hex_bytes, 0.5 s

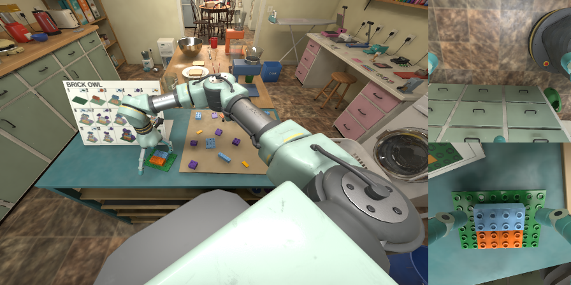R -250 520 371, 1 100 0, 66 -1 -75, 125, tips 0 -48 145, 46 26 147, -95 55 130. L -538 338 -20, 0 100 0, 85 0 53, 142, tips 0 82 147, 71 -41 147, -71 -41 147. Base. Head -32 50. Camera 1432, 0 77 64, 100 0 0

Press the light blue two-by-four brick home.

8237ED7EF8057FB7E11FA800800800800800800800800800800800800800800800000800800800800800800800800800800800800800800
